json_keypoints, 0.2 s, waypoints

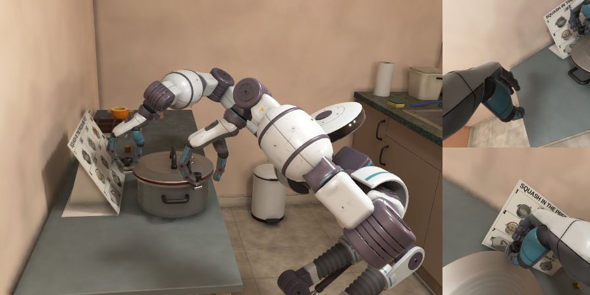R 802 -319 178, -2 -2 -100, 93 -36 -1, 38, tips 21 29 153, 34 87 154, 9 88 155. L 698 119 280, 1 0 -100, -97 26 -1, 47, tips 22 -24 153, 34 -91 155, 9 -91 154. Base. Camera 1144 1121 762, -42 -84 -34, -90 43 4
{"right": {"points": [804.2, -316.9, 298.2, 775.3, -308.3, 178.5, 829.6, -329.1, 178.0], "thumb": [20.8, 28.8, 152.9], "index": [34.0, 87.1, 154.4], "middle": [8.8, 87.6, 154.6]}, "left": {"points": [697.7, 119.3, 399.5, 666.3, 127.9, 279.3, 730.5, 110.7, 279.7], "thumb": [21.8, -24.5, 153.2], "index": [33.6, -91.4, 154.6], "middle": [9.2, -91.4, 154.1]}, "base": [0.0, 0.0, 0.000]}

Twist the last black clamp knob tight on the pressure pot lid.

{"right": {"points": [803.2, -319.9, 298.7, 773.5, -321.2, 178.8, 831.8, -318.7, 178.6], "thumb": [20.9, 29.2, 152.9], "index": [34.0, 86.5, 154.3]}, "left": {"points": [697.9, 118.9, 399.4, 666.2, 127.8, 279.2, 730.9, 110.4, 279.5], "thumb": [21.4, -24.3, 153.2], "index": [34.3, -91.7, 154.6], "middle": [8.7, -92.1, 154.0]}, "base": [0.1, 0.0, 0.000]}
